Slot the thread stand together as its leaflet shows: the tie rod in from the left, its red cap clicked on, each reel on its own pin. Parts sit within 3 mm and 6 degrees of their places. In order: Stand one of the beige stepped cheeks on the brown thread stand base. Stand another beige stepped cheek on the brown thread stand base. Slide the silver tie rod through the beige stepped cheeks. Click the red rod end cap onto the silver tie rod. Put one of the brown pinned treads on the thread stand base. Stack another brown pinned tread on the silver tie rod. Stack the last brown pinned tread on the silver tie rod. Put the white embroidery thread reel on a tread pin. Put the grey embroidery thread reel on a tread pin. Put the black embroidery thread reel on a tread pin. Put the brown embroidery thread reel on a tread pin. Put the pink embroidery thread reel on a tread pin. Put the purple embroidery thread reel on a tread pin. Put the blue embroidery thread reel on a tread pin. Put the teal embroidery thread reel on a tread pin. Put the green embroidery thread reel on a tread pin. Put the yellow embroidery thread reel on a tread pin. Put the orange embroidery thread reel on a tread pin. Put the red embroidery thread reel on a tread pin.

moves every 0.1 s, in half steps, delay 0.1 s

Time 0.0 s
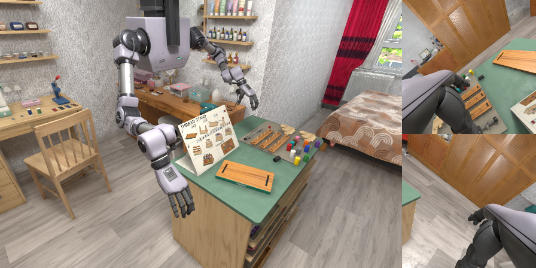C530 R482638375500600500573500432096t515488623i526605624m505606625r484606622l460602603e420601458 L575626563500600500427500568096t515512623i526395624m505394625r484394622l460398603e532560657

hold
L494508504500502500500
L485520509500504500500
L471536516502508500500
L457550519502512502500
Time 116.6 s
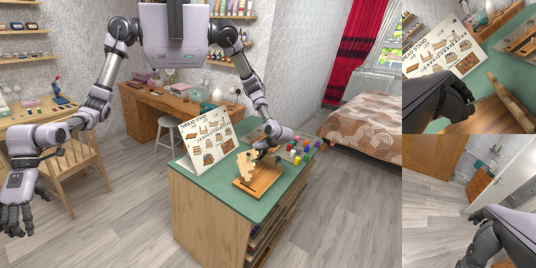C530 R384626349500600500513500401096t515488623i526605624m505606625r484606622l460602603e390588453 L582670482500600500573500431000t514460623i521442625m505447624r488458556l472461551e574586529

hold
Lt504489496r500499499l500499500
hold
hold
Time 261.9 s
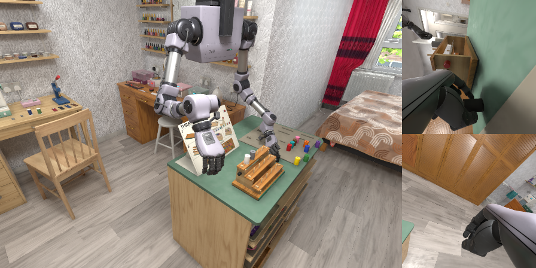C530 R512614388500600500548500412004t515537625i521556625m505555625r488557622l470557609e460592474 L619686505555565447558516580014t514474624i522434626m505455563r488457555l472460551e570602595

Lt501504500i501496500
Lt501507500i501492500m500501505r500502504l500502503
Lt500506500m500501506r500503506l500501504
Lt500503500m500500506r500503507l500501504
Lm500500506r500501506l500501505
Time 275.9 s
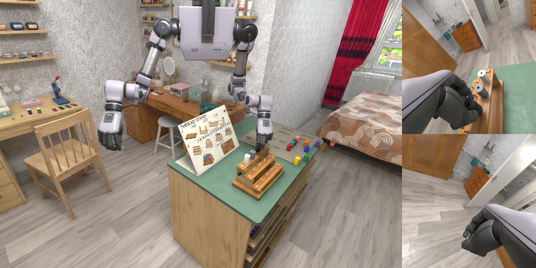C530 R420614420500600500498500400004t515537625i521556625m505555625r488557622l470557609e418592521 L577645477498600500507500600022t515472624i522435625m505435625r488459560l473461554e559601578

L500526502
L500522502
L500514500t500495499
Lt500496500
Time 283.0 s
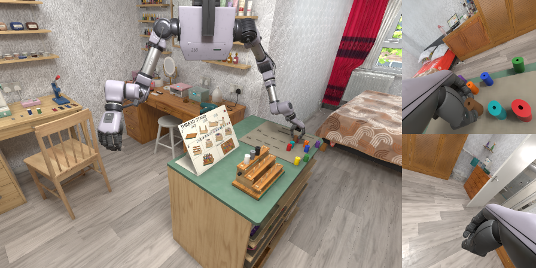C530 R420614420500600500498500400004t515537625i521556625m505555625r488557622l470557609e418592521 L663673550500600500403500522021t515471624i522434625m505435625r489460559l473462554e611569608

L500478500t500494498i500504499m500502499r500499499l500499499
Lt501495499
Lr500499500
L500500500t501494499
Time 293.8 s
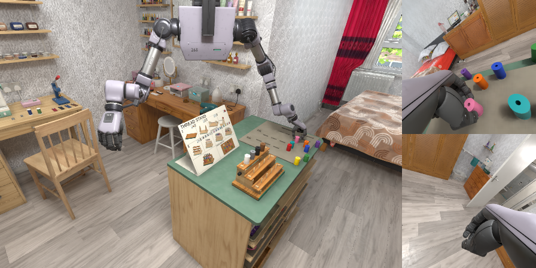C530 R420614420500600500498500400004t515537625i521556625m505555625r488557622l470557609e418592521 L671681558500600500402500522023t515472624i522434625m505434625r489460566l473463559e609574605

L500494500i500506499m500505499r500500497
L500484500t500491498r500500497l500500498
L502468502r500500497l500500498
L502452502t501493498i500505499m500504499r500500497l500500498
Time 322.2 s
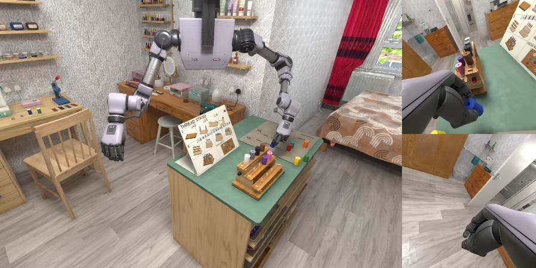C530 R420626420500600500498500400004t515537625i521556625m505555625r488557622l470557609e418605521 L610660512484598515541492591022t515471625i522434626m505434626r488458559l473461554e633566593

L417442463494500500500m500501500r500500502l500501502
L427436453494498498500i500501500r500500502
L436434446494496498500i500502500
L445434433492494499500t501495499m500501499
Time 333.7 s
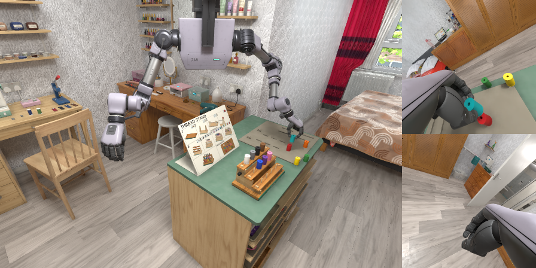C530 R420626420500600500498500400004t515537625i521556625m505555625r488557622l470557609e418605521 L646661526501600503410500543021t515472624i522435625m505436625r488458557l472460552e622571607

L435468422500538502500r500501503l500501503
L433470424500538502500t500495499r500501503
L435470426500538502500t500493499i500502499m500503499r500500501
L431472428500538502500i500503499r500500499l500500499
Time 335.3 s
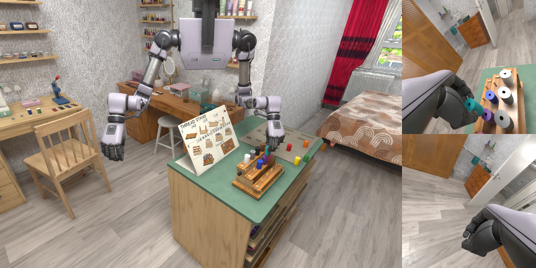C530 R420626420500600500498500400004t515537625i521556625m505555625r488557622l470557609e418605521 L586643465499600500501500600022t515473625i522434626m505436626r489459562l473461556e568615565

L438508448500538500500
L447510455500536500500r500501501l500500501
L455512463500534498500t501495499m500502499
L470520476500524498500t501494499i500502499m500503499r500500499l500500499
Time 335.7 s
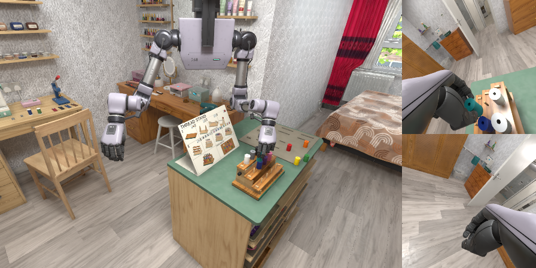C530 R420626420500600500498500400004t515537625i521556625m505555625r488557622l470557609e418605521 L572645454499600500529500596023t515473624i522434626m505435625r489459563l473462557e559615551

L483530489500514500500r500499498l500500498
L496528496r500500497l500500498
L500516500t500494499i500503499r500499497l500499498
Lm500504499
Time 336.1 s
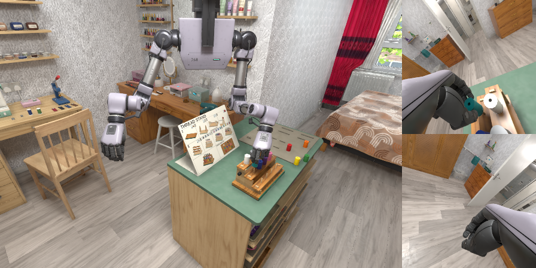C530 R420626420500600500498500400004t515537625i521556625m505555625r488557622l470557609e418605521 L568650451500600501541499591021t515472624i522434625m505436625r489459562l473462556e557614547

Lr500499498l500499498
Li500502500
Lt501495499m500503499
Lt501496499m500502499r500500501
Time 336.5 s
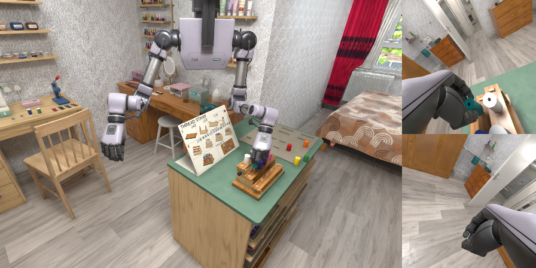C530 R420626420500600500498500400004t515537625i521556625m505555625r488557622l470557609e418605521 L568650451500600500540500592021t515472624i522435625m505436625r488458559l473461554e557614547

L500508500t500497500i500501500l500500501
L500516498m500502500r500501502l500501502
L500518498500500498500t500498500m500501500r500501502
L500514498t500498499r500501503l500501502
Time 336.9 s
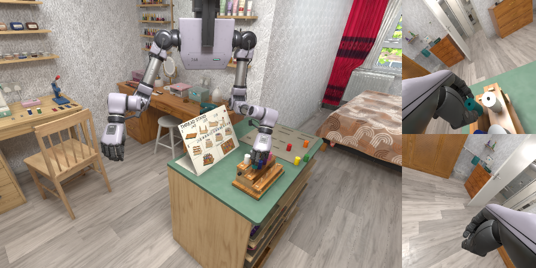C530 R420626420500600500498500400004t515537625i521556625m505555625r488557622l470557609e418605521 L568652450500600500540499592022t515472625i522434625m505436625r488459560l473461554e557614547

L500510500l500500502
Lr500500502
Lt500499500
Lr500500501l500500501
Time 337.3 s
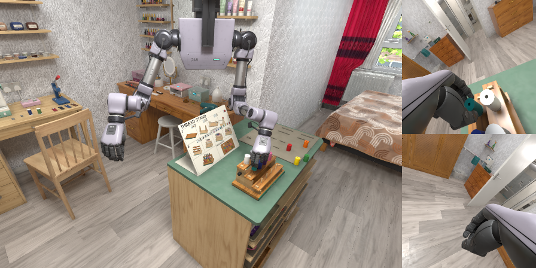C530 R420626420500600500498500400004t515537625i521556625m505555625r488557622l470557609e418605521 L568654450501600500540499592022t515472624i522434625m505435626r489460563l473462557e557615547

L500502500t500498500
L500510500i500500499
L500520500
L500524500r500500501
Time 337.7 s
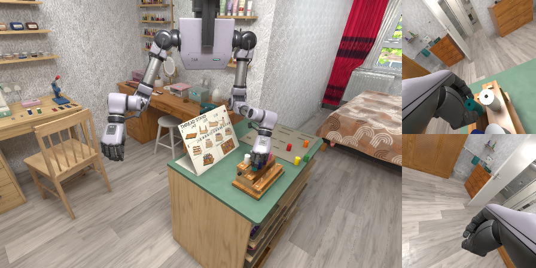C530 R420626420500600500498500400004t515537625i521556625m505555625r488557622l470557609e418605521 L568655450501600500540499592023t515473625i522435625m505435626r489460564l473462558e557615548

L500522500t500497499i500501500
L500514500t501495499m500502499r500500499
Lt500496499l500500499
Lt500499500i500501500m500501500r500500499l500500499
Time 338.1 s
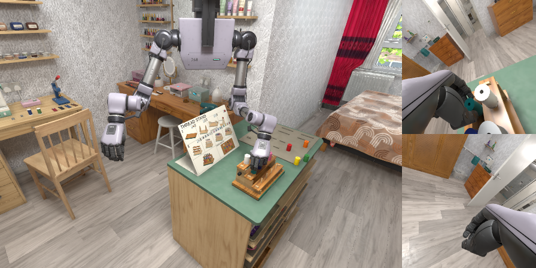C530 R420626420500600500498500400004t515537625i521556625m505555625r488557622l470557609e418605521 L568660450501600500540499592022t515472624i522434625m505435626r489460564l473462558e557615548

Lt500501500i500500499m500499500r500500501l500500501
Lt500502500i500499500l500500501
Li500498500m500499500
Lt500502500i500498500m500498500
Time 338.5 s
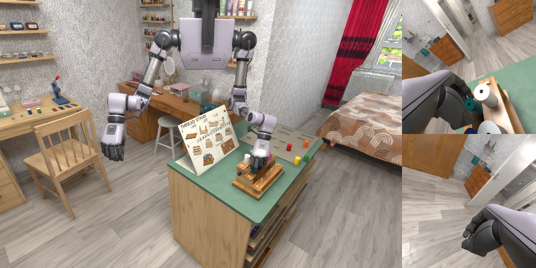C530 R420626420500600500498500400004t515537625i521556625m505555625r488557622l470557609e418605521 L568660450501600500540499592024t515473625i522434625m505435626r489460564l473462558e557615548

Lt500504500i500496500m500496500
Li500495500m500495500r500500501l500500501
Li500497501
hold
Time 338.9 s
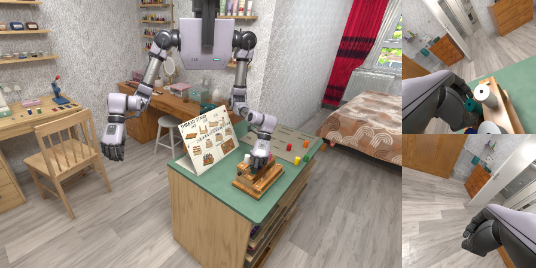C530 R420626420500600500498500400004t515537625i521556625m505555625r488557622l470557609e418605521 L568660450501600500540499592032t515477624i523429625m505431626r489460565l473462558e557615548

Li500501500r500500501
hold
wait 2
L502478502l500501501
L508458503500500502500
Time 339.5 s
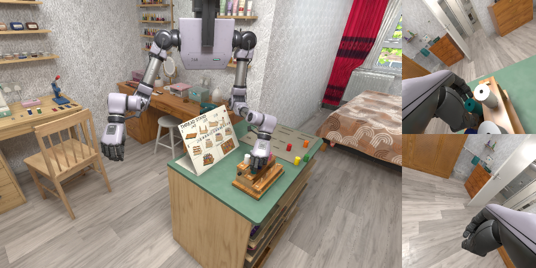C530 R420626420500600500498500400004t515537625i521556625m505555625r488557622l470557609e418605521 L568659450501600500540499592034t515478624i523429625m505429626r489460566l473462559e557615548

L535456510
L563468520498500504500
L586488532
L597506542500498504500
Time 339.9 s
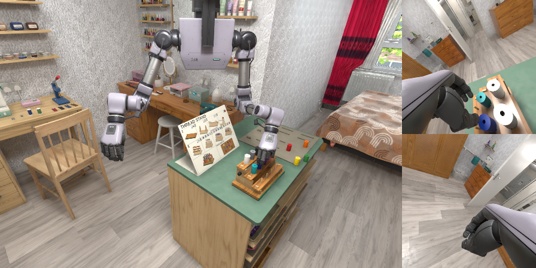C530 R420626420500600500498500400004t515537625i521556625m505555625r488557622l470557609e418604521 L578651453499600499540501592034t515478624i523429625m505429626r489460566l473463560e566615550

L599516546
L599522548502498502500i500499500
L597526550502498502500
L596528550500496502500t500501500i500498500m500498499
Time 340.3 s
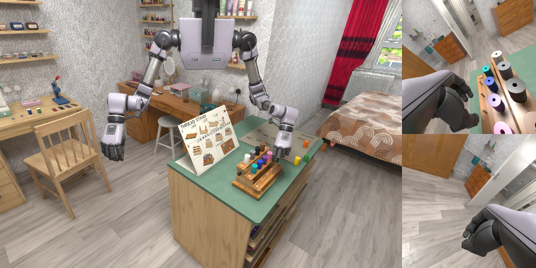C530 R420626420500600500498500400004t515537625i521556625m505555625r488557622l470557609e418604521 L599655463498600501539500592034t515478624i523429625m505429626r489460566l473463560e592610562

L594530554502496500500t500502500
L592528554502496500500m500498500
L592526554
L594526556502496500500
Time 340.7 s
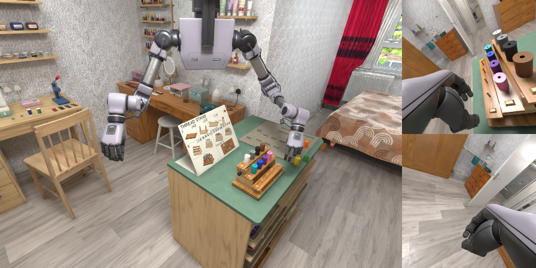C530 R420626420500600500498500400004t515537625i521556625m505555625r488557622l470557609e418604521 L619661474497600501536500593037t515479624i523427625m505427625r489460566l473463560e612599572

L590524558502494498500
L590524560500494498500
L590522562500494498500
L586518560500492498500
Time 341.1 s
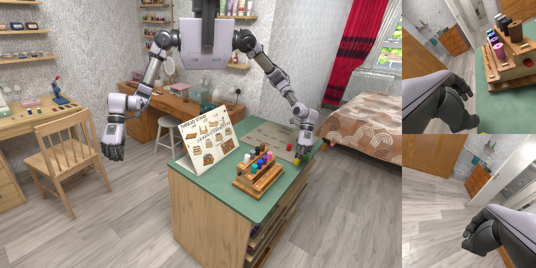C530 R420626420500600500498500400004t515537625i521556625m505555625r488557622l470557609e418604521 L640666487498600502533499594038t515480624i523427625m505426625r489460566l473463560e625586578

L586518564500490498500
L585518567500490496500
L572518559498490496500
L559522550498492498500
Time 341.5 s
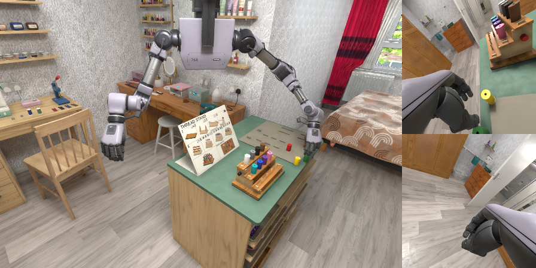C530 R420626420500600500498500400004t515537625i521556625m505555625r488557622l470557609e418604521 L658670501500600501526499597038t515480624i523427625m505426625r489460566l473463560e632576580

L536530532498494500500
L513536511
L498528502
hold
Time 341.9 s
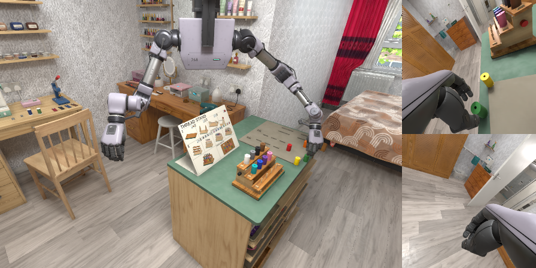C530 R420626420500600500498500400004t515537625i521556625m505555625r488557622l470557609e418605521 L665677506499600499522501597038t515480624i523427625m505426625r489460566l473463560e631578578

L502500500
hold
L500502500
L500512500
L500524498
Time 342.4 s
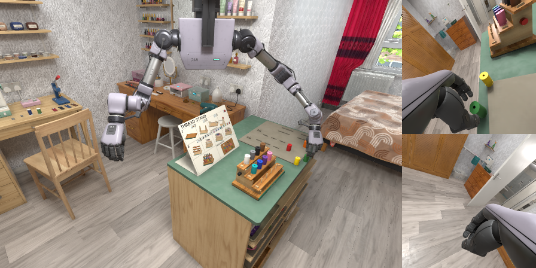C530 R420626420500600500498500400004t515537625i521556625m505555625r488557622l470557609e418605521 L665677507500600500522500597038t515480624i523427625m505426625r489460566l473463560e630579577

L500528498
L500524500500500498500
L500514500
hold
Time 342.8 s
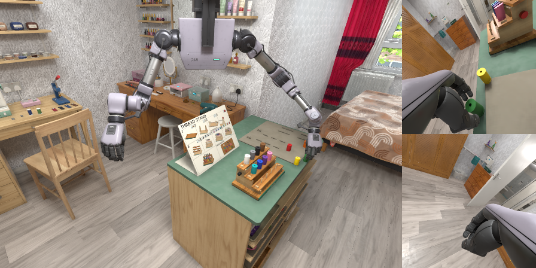C530 R420626420500600500498500400004t515537625i521556625m505555625r488557622l470557609e418605521 L665682506500600500523500597038t515480624i523427625m505426625r489460566l473463560e627584574

hold
hold
Lt500498500i500501500m500502500
Lt500494500i500504500m500505500
Lm500505500
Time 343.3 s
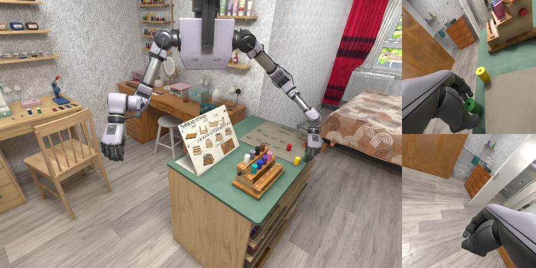C530 R420626420500600500498500400004t515537625i521556625m505555625r488557622l470557609e418605521 L665683506501600500523500597036t515479624i523427625m505428625r489460566l473463560e627584574

Lt500495500i500504500m500505500
Lt500496500i500504500m500504500
Lt501500500i500501500m500501500
Lt501496499i500501500m500503499r500500499l500500499
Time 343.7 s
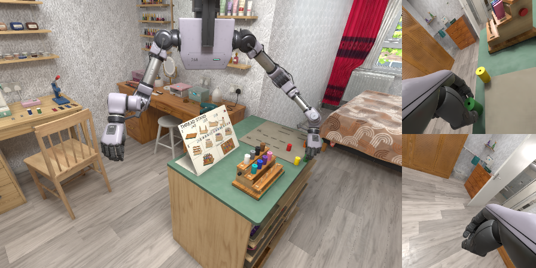C530 R420626420500600500498500400004t515537625i521556625m505555625r488557622l470557609e418605521 L665683506501600500522500597024t515472625i522433625m505433625r489460566l473463560e627584574

Lt501491497i500503499m500504498r500500497l500500498
L500498500t501488497i500505499m500506498l500500497
L502490500r500500497
L502478502t500491498r500500497l500500497
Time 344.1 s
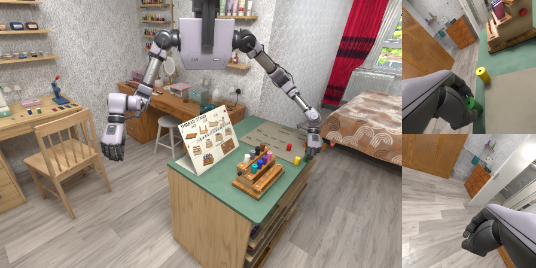C530 R420626420500600500498500400004t515537625i521556625m505555625r488557622l470557609e418605521 L665682506501600500522500597021t516470624i522433625m505435625r489459563l473463557e627584574

L500460502i500505499
L500448500r500500497l500500498
L500450500l500499498
L500460500r500499497l500499498
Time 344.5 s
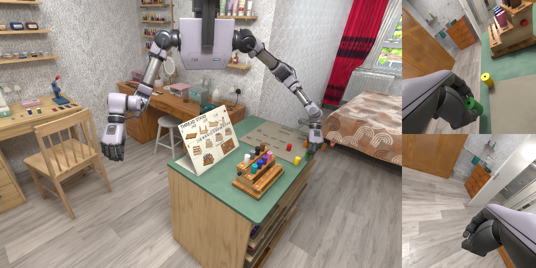C530 R420626420500600500498500400004t515537625i521556625m505555625r488557622l470557609e418604521 L665673506501600500522500597021t515470624i522433625m505435625r489459560l473463555e632577579

L498478500
Lr500499498l500499498
L500500500500500502500
hold
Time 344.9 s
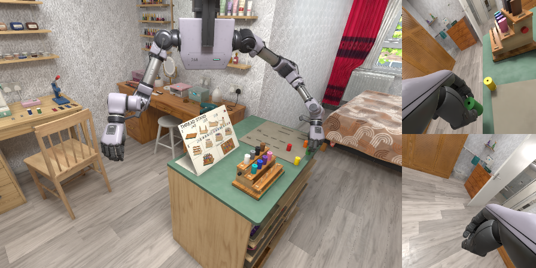C530 R420626420500600500498500400004t515537625i521556625m505555625r488557622l470557609e418604521 L665669507501600500522500597021t515470624i522433625m505435625r488458557l473461552e635570581

Lt501492498r500499499l500499499
L496500498
L481494487
L462486474498502502500
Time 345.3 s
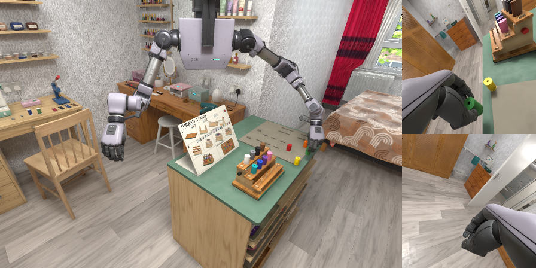C530 R420626420500600500498500400004t515537625i521556625m505555625r488557622l470557609e418605521 L664669506500600500522500597021t515470624i522433625m505435625r488457556l472460551e635571581

L441478460496504502500
L424474449496504504500
L412478446496504504500
L410482444496504504500
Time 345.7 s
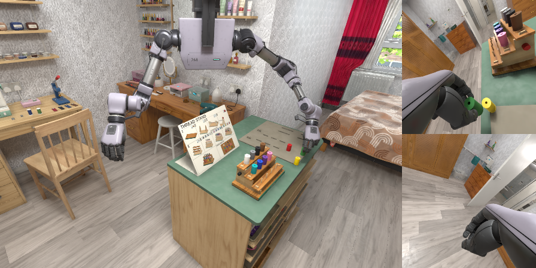C530 R420626420500600500498500400004t515537625i521556625m505555625r488557622l470557609e418605521 L650665497498600498525502597021t515470624i522433625m505435625r488457556l472460551e635571583

L406484444498504504500
L408484444
L410484446
L410484448
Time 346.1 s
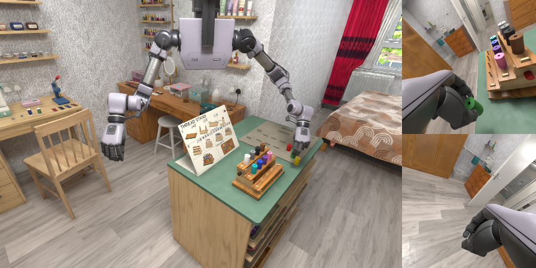C530 R420626420500600500498500400004t515537625i521556625m505555625r488557622l470557609e418605521 L630661485496600497527504596021t515470624i522433625m505435625r488457556l472460551e626582583

L408482448500500498500
L408482450502498496500
L423482457504496494500
L438486466504496494500m500504499
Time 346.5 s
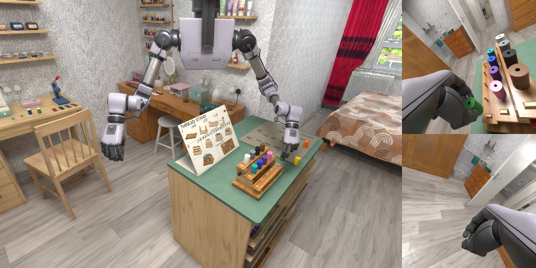C530 R420626420500600500498500400004t515537625i521556625m505555625r488557622l470557609e418605521 L610657474498600498526502597021t515470624i522433625m505435625r488457556l472460551e609599579

L465506480
L486524493502498498500t500492498
L498520500
hold
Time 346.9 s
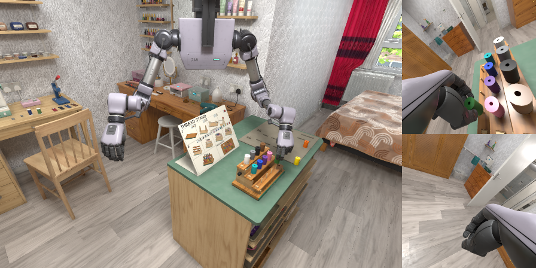C530 R420626420500600500498500400004t515537625i521556625m505555625r488557622l470557609e418605521 L604659471500600500524500597021t515470624i522433625m505435625r488457556l472460551e596608573

hold
hold
L502508500498500504500t501493498i500504499
L504516502496500506500
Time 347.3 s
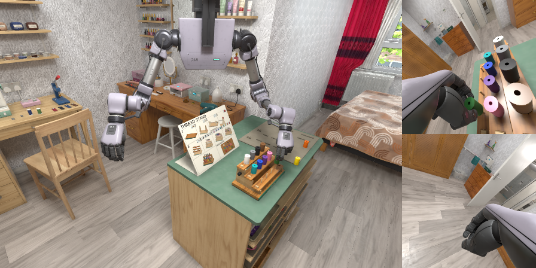C530 R420626420500600500498500400004t515537625i521556625m505555625r488557622l470557609e418605521 L604659470500600500524500597021t515470624i522433625m505435625r488457556l472460551e595608573

L504520502496500504500
L502518500
L500514500t501492498
Lt501491498i500505499
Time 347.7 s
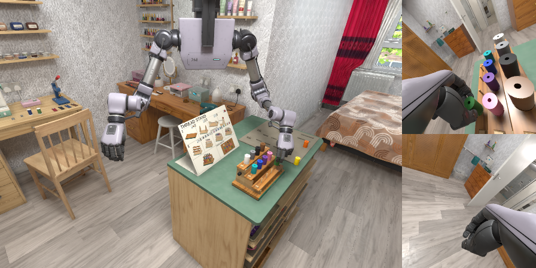C530 R420626420500600500498500400004t515537625i521556625m505555625r488557622l470557609e418604521 L604663470497600498524503597021t515471624i522433625m505436625r488457556l472460551e596608573

hold
hold
hold
L500510500
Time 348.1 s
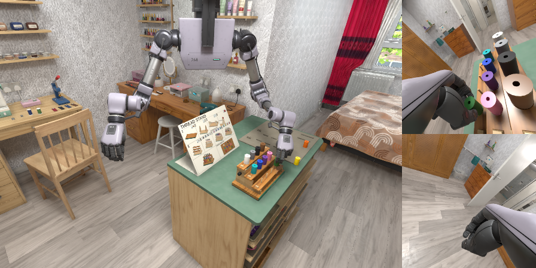C530 R420626420500600500498500400004t515537625i521556625m505555625r488557622l470557609e418605521 L604664470498600498524503597021t515470624i522433625m505436625r488457556l472460551e596608573

L500522500
L500526500t500493499
L500520500
L500512502i500504499
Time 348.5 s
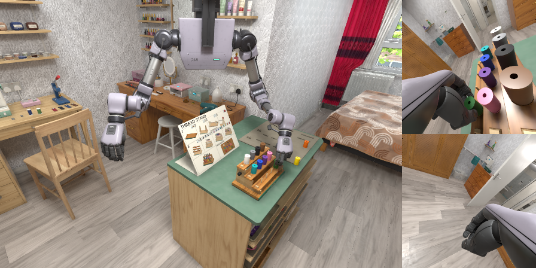C530 R420626420500600500498500400004t515537625i521556625m505555625r488557622l470557609e418605521 L604668470497600498524503597021t515471624i522434625m505436625r488457556l472460551e594609572

Lt501495498i500503499m500502499
L500502500t500498500i500501500m500501500
Lt500501500i500499500m500499500
hold
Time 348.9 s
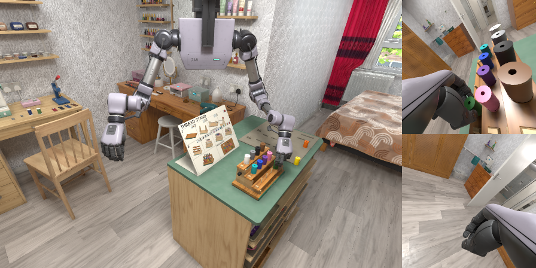C530 R420626420500600500498500400004t515537625i521556625m505555625r488557622l470557609e418605521 L604669470498600498524503597022t515471624i522433625m505435625r488457556l472460551e593609572

Lt500501500i500499500m500499500
Li500499500m500499500
Lt500503500i500497500m500497500
Lt500504500i500496500m500496500
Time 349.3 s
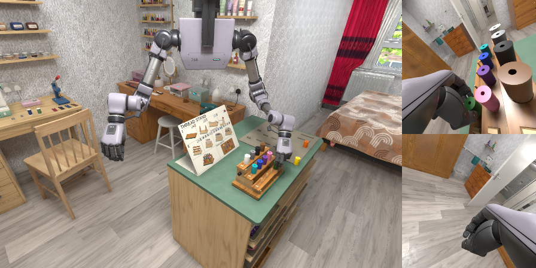C530 R420626420500600500498500400004t515537625i521556625m505555625r488557622l470557609e418605521 L604669470498600498524503597025t515473624i522431625m505434625r488457556l472460551e593609572

Lt500504500i500498500m500496500r500501504l500501503
Lr500502506l500501504
Lr500503507l500501505
Lr500501505l500501505
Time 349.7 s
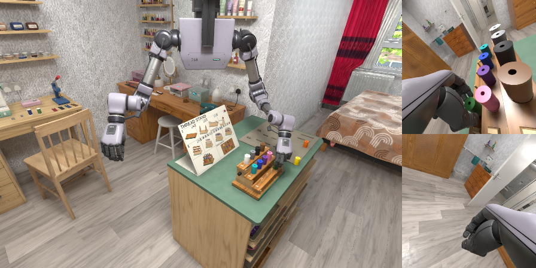C530 R420626420500600500498500400004t515537625i521556625m505555625r488557622l470557609e418605521 L604669471498600498524503597033t514477624i523429625m505429625r489459561l473461554e593609572

Lr500500504l500501504
hold
hold
L500478502l500500501
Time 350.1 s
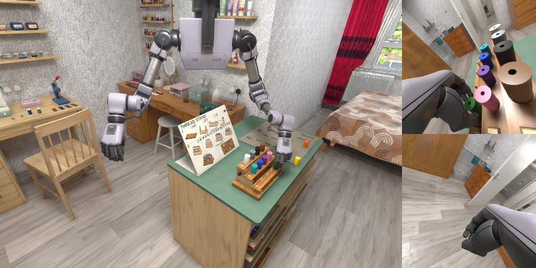C530 R420626420500600500498500400004t515537625i521556625m505555625r488557622l470557609e418605521 L604669471498600498524503597033t514477624i523429625m505429625r489460565l473462559e593609572

L506458504500502500500
L527458514500506502500
L548470529500512502500
L569488546500514502500
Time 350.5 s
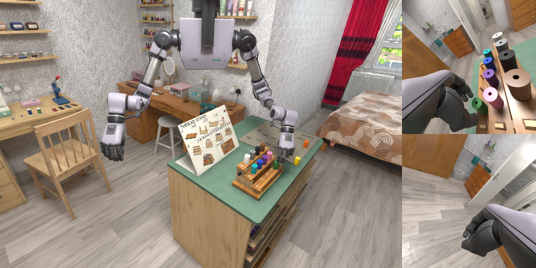C530 R419626420500600500498500400004t515537625i521556625m505555625r488557622l470557609e418604521 L608662473497600498527503596033t514477624i523429625m505429625r489460566l473462560e600606575

L584504553502514500500t501502500i500499500m500498500
L590514556504514500500t501503500i500498500m500497500
L588518554502514498500i500498500
L586522554502512498500
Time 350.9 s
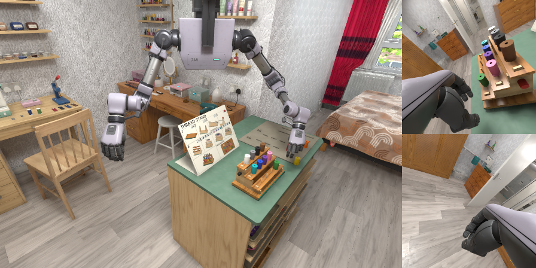C530 R420626420500600500498500400004t515537625i521556625m505555625r488557622l470557609e418604521 L626663484497600500537501593037t515479624i523427625m505427625r489460566l473462560e620590581

L586526554502512496500
L575528545500512496500
L556532534500510498500
L531538520
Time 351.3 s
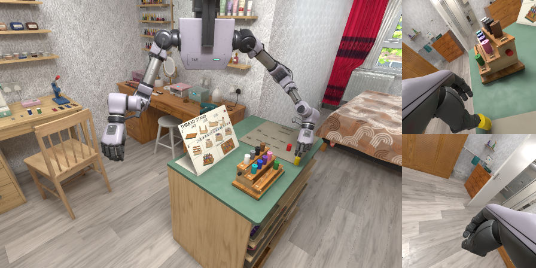C530 R420626420500600500498500400004t515537625i521556625m505555625r488557622l470557609e418604521 L643668495500600500545500589038t515480624i523427625m505426625r489460566l473462560e629580580

L511540507500502500500
L500528502
hold
hold
